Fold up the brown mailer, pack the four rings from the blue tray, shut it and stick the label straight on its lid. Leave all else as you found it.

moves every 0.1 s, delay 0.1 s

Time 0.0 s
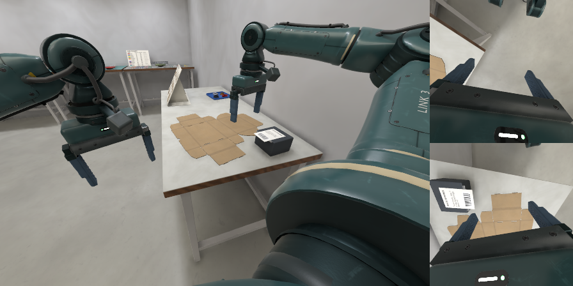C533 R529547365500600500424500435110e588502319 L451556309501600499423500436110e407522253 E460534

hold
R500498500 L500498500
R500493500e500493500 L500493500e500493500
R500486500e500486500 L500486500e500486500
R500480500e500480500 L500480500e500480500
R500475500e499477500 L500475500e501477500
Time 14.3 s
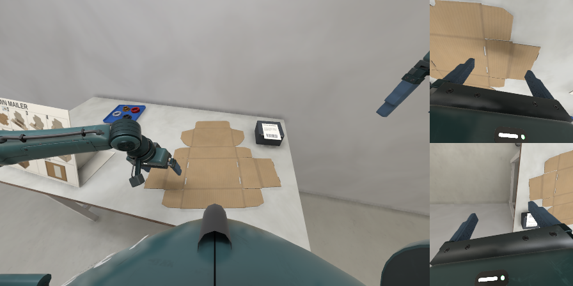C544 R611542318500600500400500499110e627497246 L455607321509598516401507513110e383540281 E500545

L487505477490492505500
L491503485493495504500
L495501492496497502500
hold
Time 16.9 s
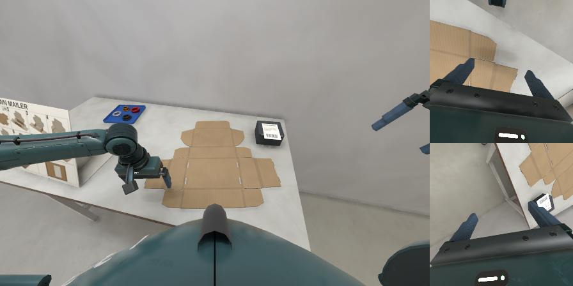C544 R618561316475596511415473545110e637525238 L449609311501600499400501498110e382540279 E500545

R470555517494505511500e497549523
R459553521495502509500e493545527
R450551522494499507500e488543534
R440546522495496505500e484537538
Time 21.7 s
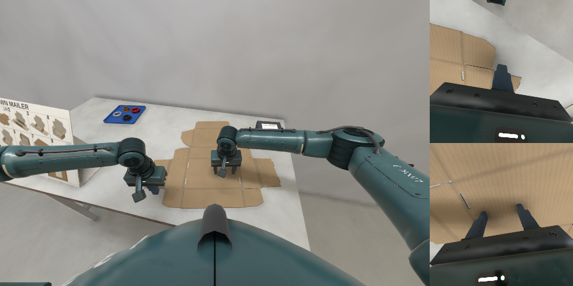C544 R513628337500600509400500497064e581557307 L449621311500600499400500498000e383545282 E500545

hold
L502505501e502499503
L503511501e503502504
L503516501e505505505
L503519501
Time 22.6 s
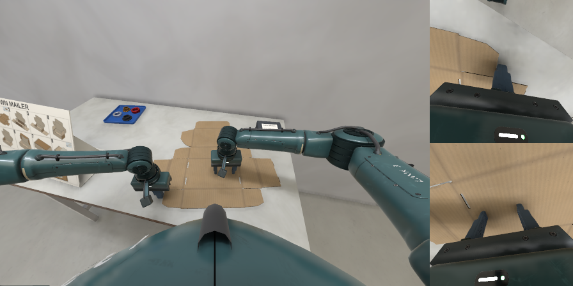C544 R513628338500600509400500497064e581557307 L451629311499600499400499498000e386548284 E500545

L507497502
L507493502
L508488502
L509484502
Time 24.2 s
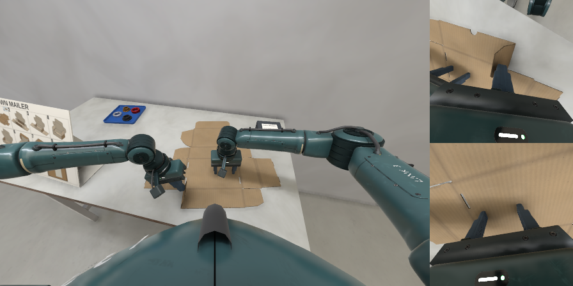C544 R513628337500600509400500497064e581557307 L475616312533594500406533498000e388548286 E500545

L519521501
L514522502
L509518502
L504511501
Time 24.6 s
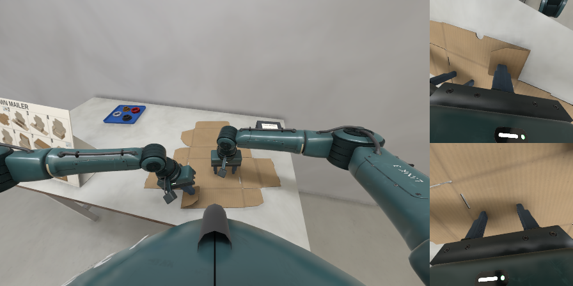C544 R513628337500600509400500497064e581557307 L482624312537593500407537498000e392553289 E500545

L497498501
L490486501
L480479501
L473478501
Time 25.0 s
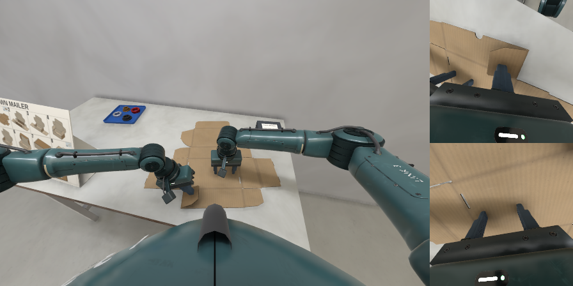C544 R513628337500600509400500497064e581557307 L480621312537593500407537498000e391553289 E500545

L469479501
L468480503
L468480507499500502500
L468483513499500505500e490485488
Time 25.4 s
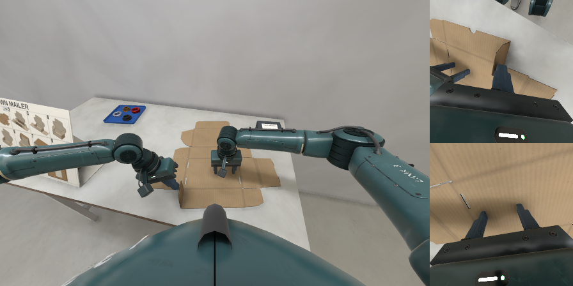C544 R513628338500600509400500497064e581557307 L466611312536593500407536498000e381546278 E500545

L464493523500500509500e496487496
L459505530500500513500
L455514534499500515500
L454517535499500516500
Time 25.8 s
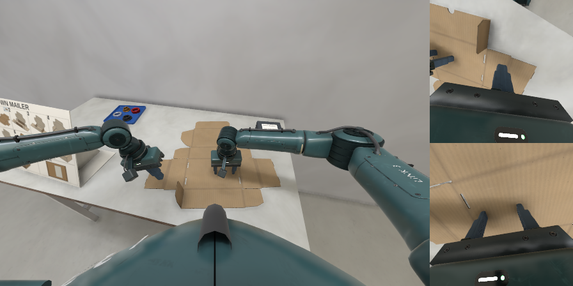C544 R513628338500600509400500497064e581557307 L452611321524597500403524498000e380543277 E500545

L455516533500500515500
L460514530500500514500
L471511523500500510500
L483507515500500506500
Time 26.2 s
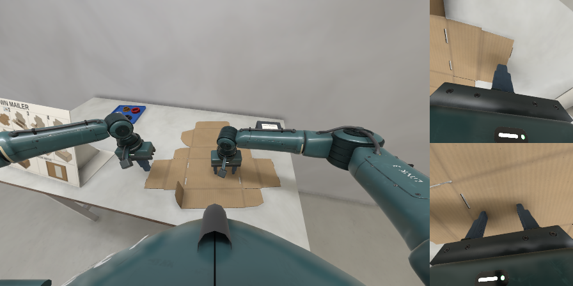C544 R513628337500600509400500497064e581557307 L434616334504600499400504498000e382543280 E500545

L492504507500500503500
hold
hold
hold
hold
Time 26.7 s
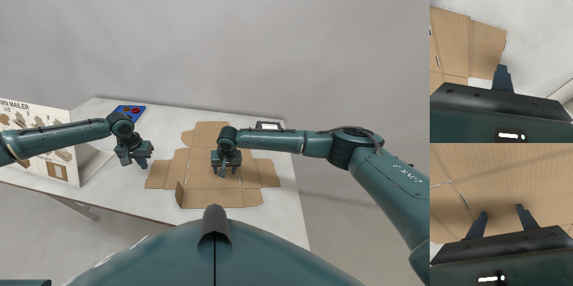C544 R513628337500600509400500497064e581557307 L431617336500600499400500498000e383543282 E500545

hold
L500502502
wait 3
L497507501e499498499
L493514500
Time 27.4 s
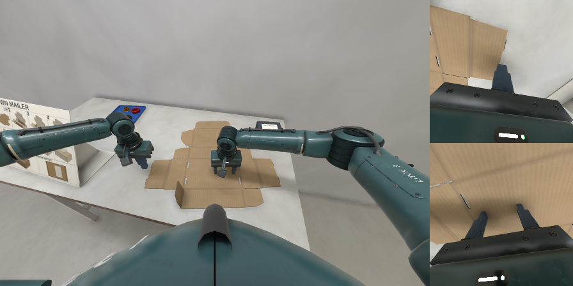C544 R513628337500600509400500497064e581557307 L431618336500600500400500498000e383543282 E500545

L490521500
L491526500
L496523501
L501517501
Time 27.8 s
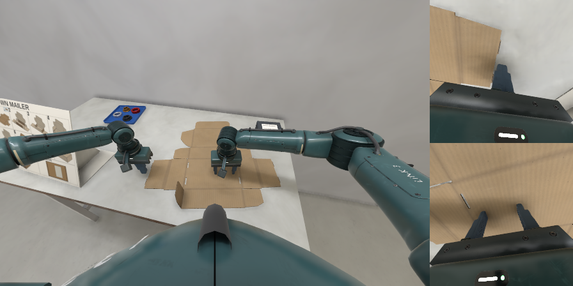C544 R513628337500600509400500497064e581557307 L428627336500600499400500498000e383545281 E500545

L504510502
L506504502
L508500502
L508497501
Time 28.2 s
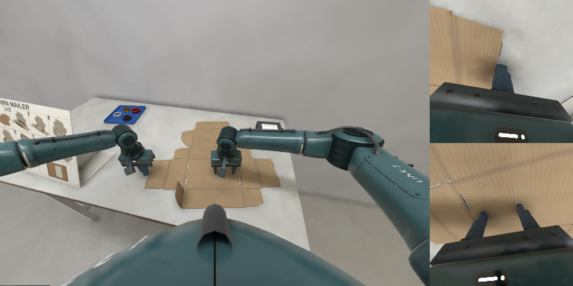C544 R513628338500600509400500497064e581557307 L429629336500600499400500498000e385547283 E500545

L506491501
L507486501
L509482501
L510481501
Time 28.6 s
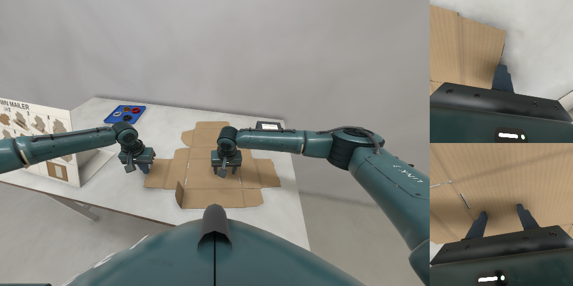C544 R513628337500600509400500497064e582557307 L430625336499600499400499498000e385546283 E500545

L514481501500500497500
L516482502500500496500
L520484502500501495500e502493504
L523486502500501494500
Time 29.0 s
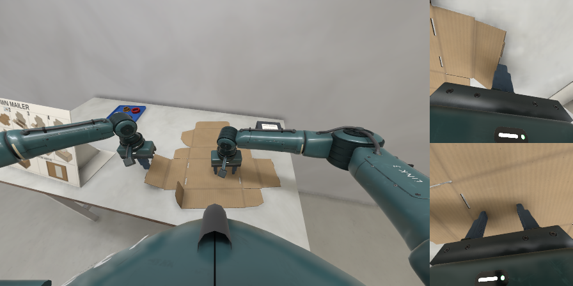C544 R513628338500600509400500497064e581557307 L434617336501600500400501498000e384544283 E500545

L528489502500500493500
L532493502500500493500
L535499502500500493500
L535505503500500493500
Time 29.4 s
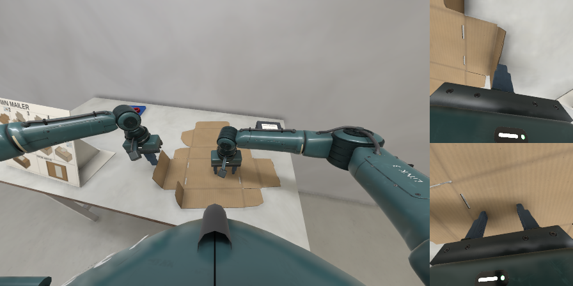C544 R513628338500600509400500497064e581557307 L445611337509600500400509498000e386542286 E500545

L533512502499500494500
L530516502499500495500
L527520501e514509512
L522523501e513507511
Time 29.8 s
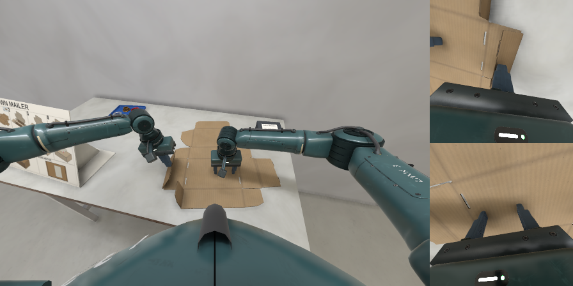C544 R513628337500600509400500497064e581557307 L459616337517599499401517498000e393546292 E500545

L515526501
L510524501
L504515501
L499503501
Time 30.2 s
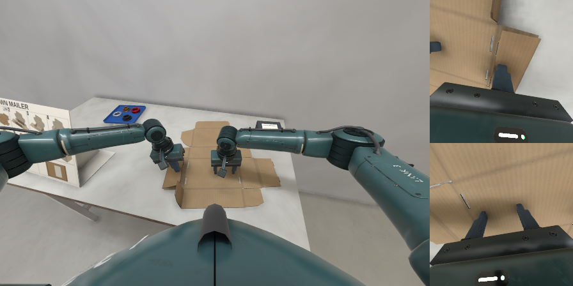C544 R513628337500600509400500497064e581557307 L464624337517599499401517498000e396549294 E500545

L491487501
L483477501
L473475501
L467480502
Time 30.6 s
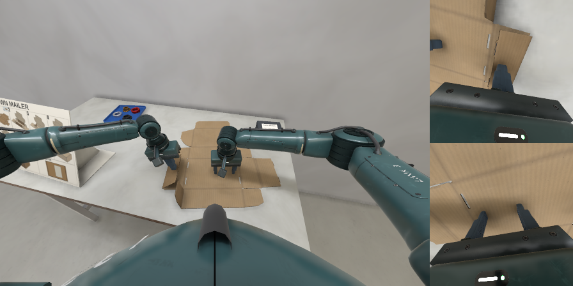C544 R513628338500600509400500497064e581557307 L459618336517599499401517498000e394547292 E500545

L462487507
L464494514
L472501528500500503500
L483507540500500506500e519497521
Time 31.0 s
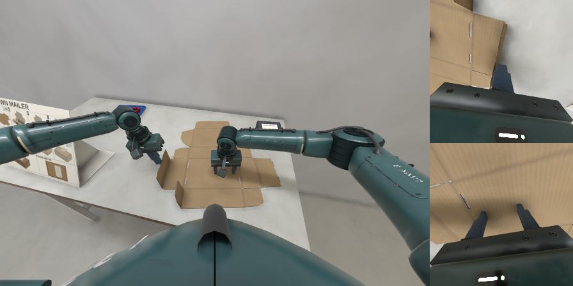C544 R513628338500600509400500497064e581557307 L444613340517599499401517498000e386544286 E500545

L495512546500500510500e533499533
L503514545500500511500
L506512535500500509500
L504509523500500507500
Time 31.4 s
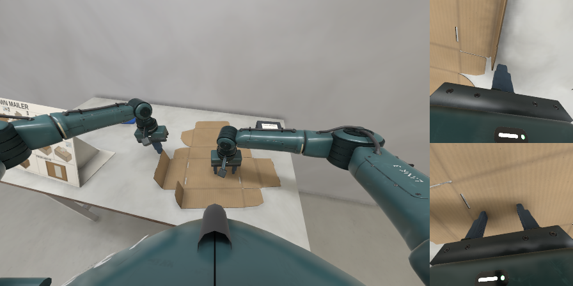C544 R513628337500600509400500497064e581557307 L443617357504600499400504498000e397544296 E500545

L502505511
hold
L500502502
hold
L501502502
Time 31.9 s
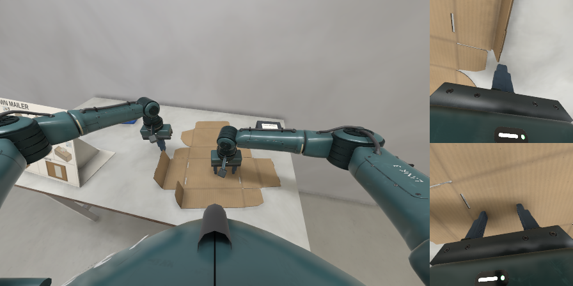C544 R513628337500600509400500497064e581557307 L443618361500600499400500498000e404545301 E500545

L505507502
L510513502
L513520502
L514523503
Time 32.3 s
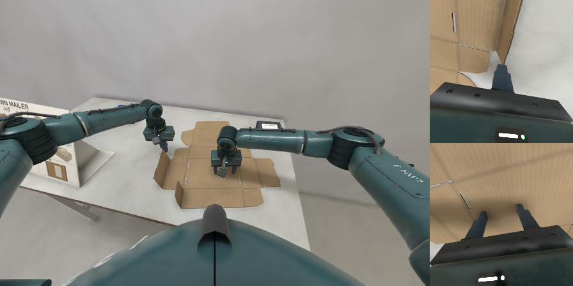C544 R513628337500600509400500497064e581557307 L446621362500600499400500498000e406546301 E500545

L510522502
L506518501
L504510501
L506504501
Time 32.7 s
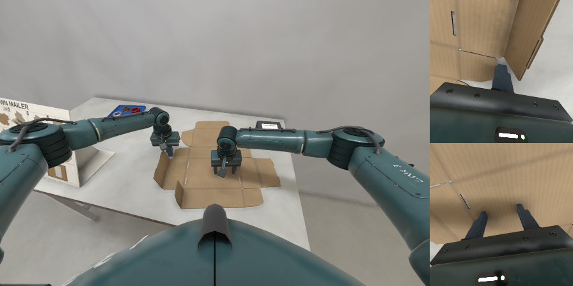C544 R513628337500600509400500497064e581557307 L450629362500600499400500498000e410551303 E500545

L508501501
L509498501
L507493501
L508487501
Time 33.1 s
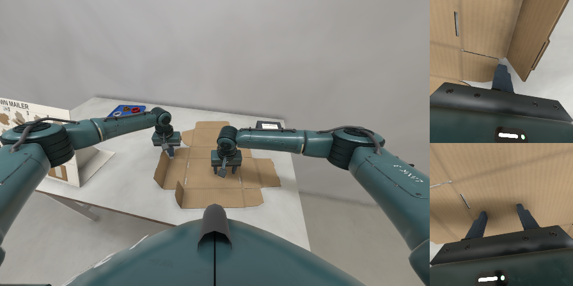C544 R513628337500600509400500497064e582557307 L451628362499600499400499498000e411551303 E500545

L509484501
L511483500500501497500e498490501
L514483500500501495500e498490501
L517484500500501493500
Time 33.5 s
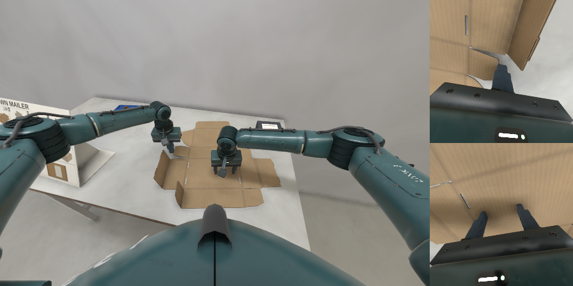C544 R513628337500600509400500497064e582557307 L453621362500600500400500498000e410548304 E500545

L521487500499500491500
L524490501499500489500
L528494501500501487500
L529498501500501487500
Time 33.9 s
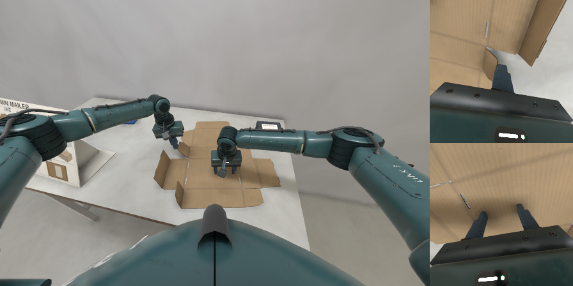C544 R513628338500600509400500497064e581557307 L461615362514599500401514498000e409547303 E500545

L529499501500500486500
L530503502500500486500
L529509503500500488500
L528513503500500490500
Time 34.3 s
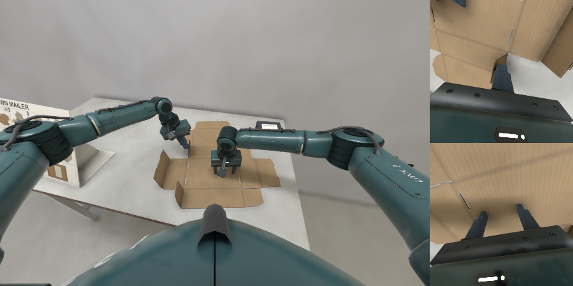C544 R513628338500600509400500497064e581557307 L472615362530595500405530499000e410550303 E500545

L523518502500500494500e512509504
L519522501500500497500e513509504
L513522502
L508520502
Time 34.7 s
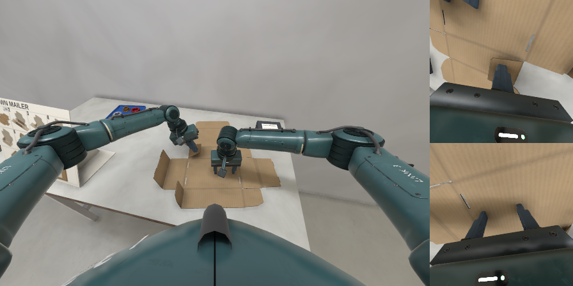C544 R513628338500600509400500497064e581557307 L481622362537593500407537499000e415554305 E500545

L502509502
L496496501
L487484501
L479477501
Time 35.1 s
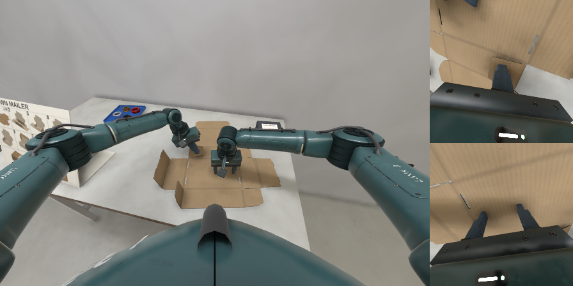C544 R513628337500600509400500497064e581557307 L481624362537593500407537499000e417556305 E500545

L472477501
L468481500
L470480500
L475477500
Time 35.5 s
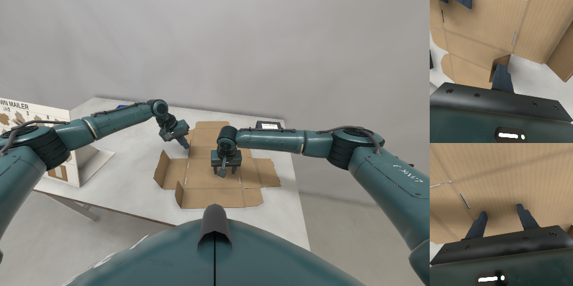C544 R513628337500600509400500497064e581557307 L470614362537593500407537499000e408552302 E500545

L484480501
L492485501e493489497
L498492501
hold
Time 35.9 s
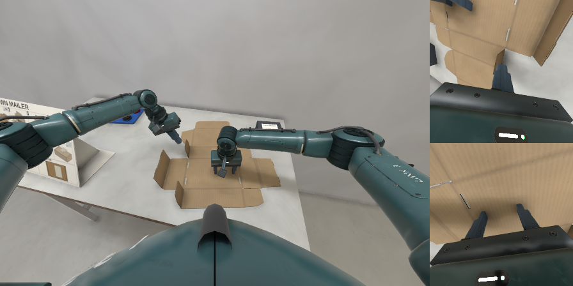C544 R513628337500600509400500497064e581557307 L464606362537593500407537499000e403548299 E500545

hold
hold
hold
R501505500 L502502498501506501500
R502497501 L506502493504514501514
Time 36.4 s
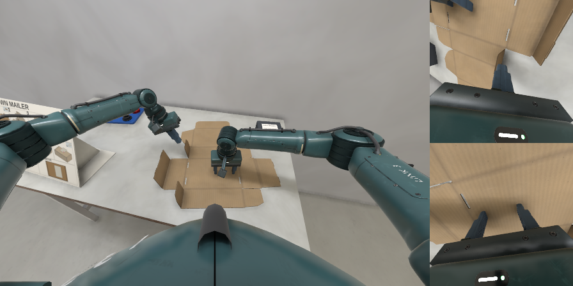C544 R513628337500600508400500497064e581557306 L464606361537593499407537501000e403547299 E500545

R508485505 L511501486508525502511
R516474511499500500489 L515500480510534503525
R528477518498501500500 L518500477512540504500
R538488525498501500475 L520502477513543505532e504497503
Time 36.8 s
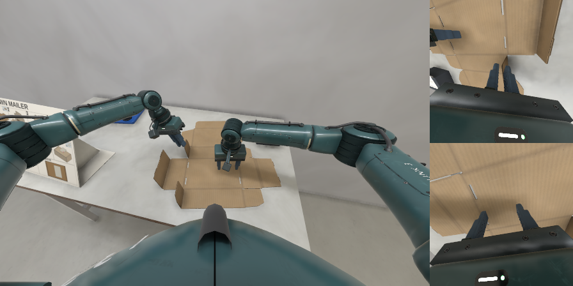C544 R517621340500600507400500497058e584554306 L469606355533594497414532539017e402547299 E500545

R545496529497500500500 L520502477513544505500e505495504
R546497531497499500476 L520501477513544504531e505495504
R547498531497500500500 L519502477512543504500
R546499531497500500479 L518504479512541504530
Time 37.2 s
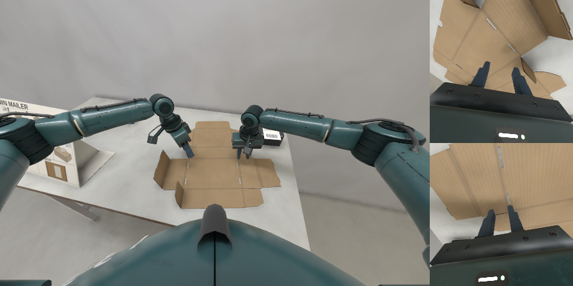C544 R536619352500600503400500498024e592551303 L477607345525597497453515587053e404546300 E500545

R540501527498500500500 L515513482510534503500
R531505521498500500488 L511524486507526502513
R517512512e497502501 L506536493504515501500
R505518506e494505502 L502543497502506501500
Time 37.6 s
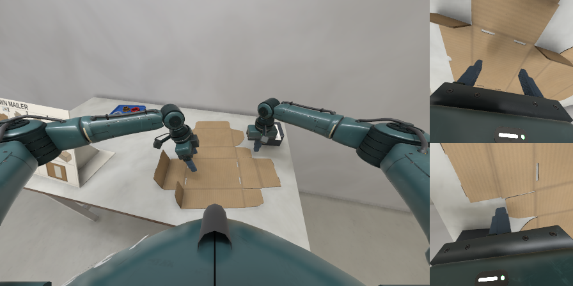C544 R551620362499600499400499498000e595551302 L483613339520598500496501600079e407548301 E500545

R498522502e493508502 L499541499
R497521500 L499533499
R496515500 L499522501
R495508500 L500515500
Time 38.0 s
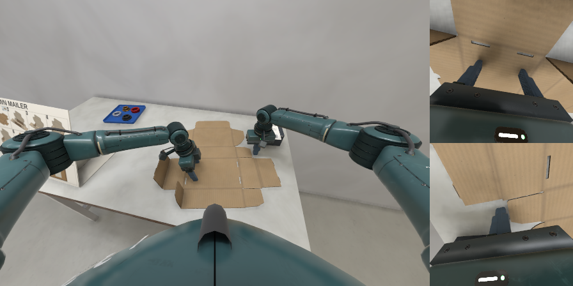C544 R551628363500600499400500498000e592553303 L483627338519598500499500600079e409555301 E500545

R494503501 L500515500
R494500501 L500516500
R494495501
R493491501
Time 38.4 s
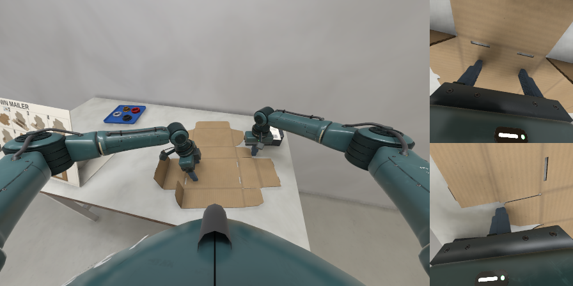C544 R549628363501600500400501498000e590554304 L482628339519598500499500600079e409556301 E500545

R493487501
R492484501
R489483501500500503500
R487483501500500505500
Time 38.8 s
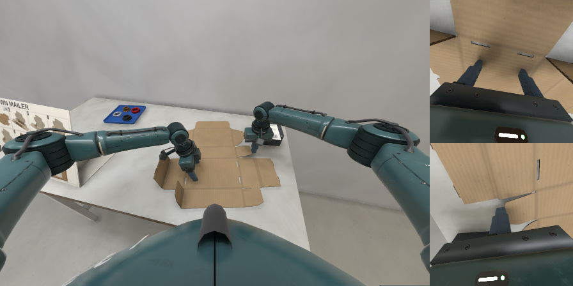C544 R548622363501600500400501498000e591552305 L482628339519598500499500600079e409556301 E500545

R483484502499499507500
R480487502499499509500
R476490502500500511500
R472495501500500513500
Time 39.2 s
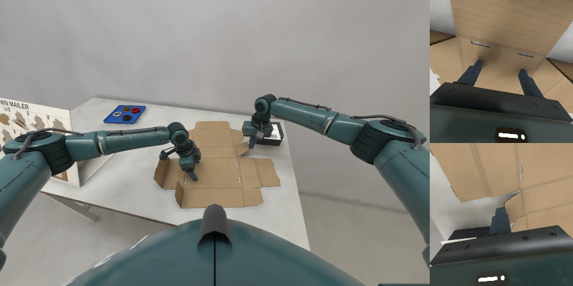C544 R543615363492600500400492498000e592550305 L482628339519598500498500600079e409556302 E500545

R468500501500500514500
R467505501499499514500e495508500
R470505502500500513500
R471508501500500512500
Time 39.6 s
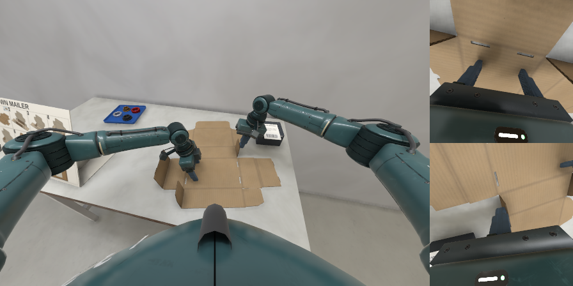C544 R529615363471596500404471498000e590553305 L483628339519598500499500600079e409556302 E500545

R473514501500500509500
R477519501499500506500
R483522501
R488523501
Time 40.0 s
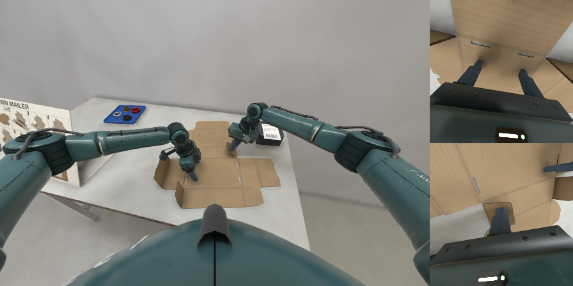C544 R520620363463593499407463498000e587558305 L483628339519598500499500600079e409556301 E500545

R493517501
R499507502
R506493502
R514483502
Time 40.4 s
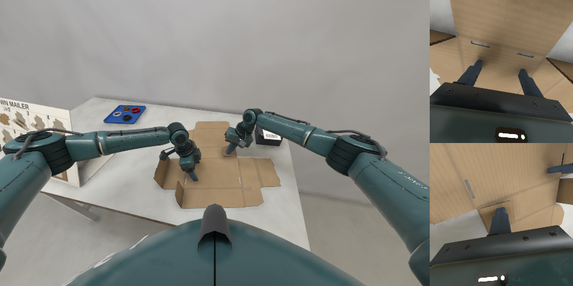C544 R518625363462593499407462498000e583561305 L483628339519598500499500600079e409556301 E500545

R523479502
R530480502e524486494
R532480502
R532479501500500499500
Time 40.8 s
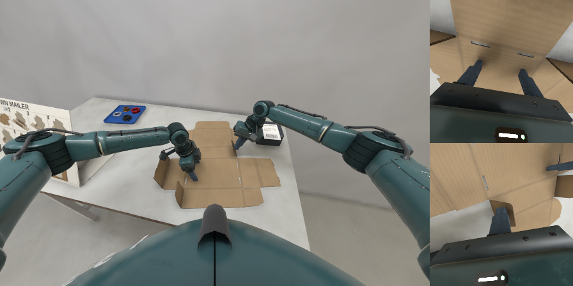C544 R528616363463593500407463498000e591557303 L483628339519598500499500600079e409556301 E500545

R531482494500500497500
R533487486500500494500
R538498477499500489500
R543510471499500486500
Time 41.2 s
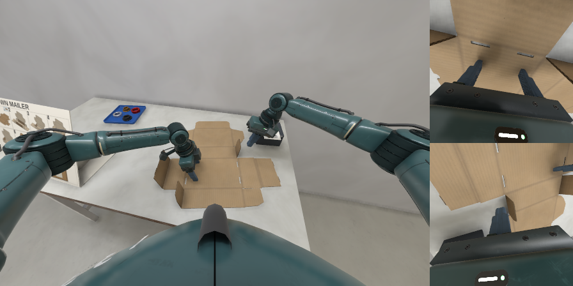C544 R542608359468595500405468498000e601552299 L483628339519598500499500600079e409556301 E500545

R545516468499500485500
R546518467499500485500e527494477
R542516471499500486500e523493479
R535514476500500488500e518495482
